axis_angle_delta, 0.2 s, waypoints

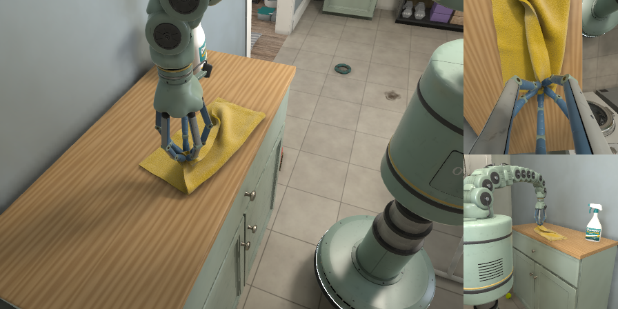R 308 -582 979, 2 -4 -100, 90 43 0, 6, tips 0 -7 193, 13 -4 192, 6 8 193, -6 9 193, -9 -3 193. Camera 703 -298 1484, -62 -27 -74, -38 93 -3

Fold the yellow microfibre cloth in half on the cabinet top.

position: 0.5 -1.7 -0.9; rotation: -0.66 -0.36 0.66 3.8; gripper: 1.6; thumb: 0.0 1.8 -0.8; index: -2.3 0.8 -1.1; middle: -1.5 -2.2 -1.2; ring: 1.5 -2.0 -1.2; little: 2.6 0.9 -1.2
